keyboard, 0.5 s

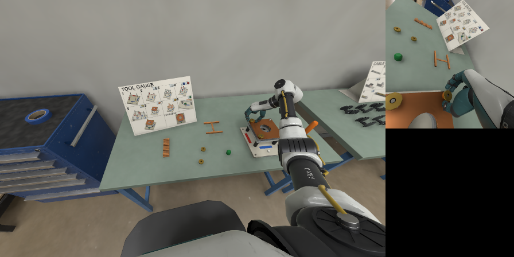R 352 538 541, 0 100 0, -90 0 43, 29, tips 15 25 124, 24 68 126, 7 68 126, -10 40 66, -21 39 59. Base. Head -12 48. Camera 1502, 0 75 66, 100 0 0

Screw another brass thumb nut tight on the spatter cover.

> e1 x21 thumb 0 1 0 index 0 -5 -1 middle 0 -7 0
